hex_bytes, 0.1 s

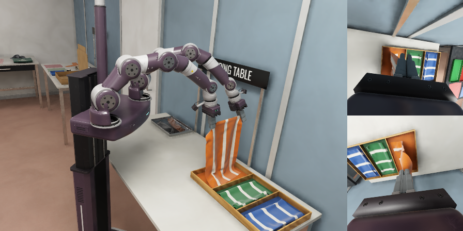R 234 537 1271, 19 98 9, -50 2 86, 2. L 424 536 1389, 46 89 -1, 44 -24 -86, 6. Base. Camera 885, 2 36 93, 100 -6 0

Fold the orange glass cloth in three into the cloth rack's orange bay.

80480D7FC800800800FFF8097F7804800800800FAA800800800
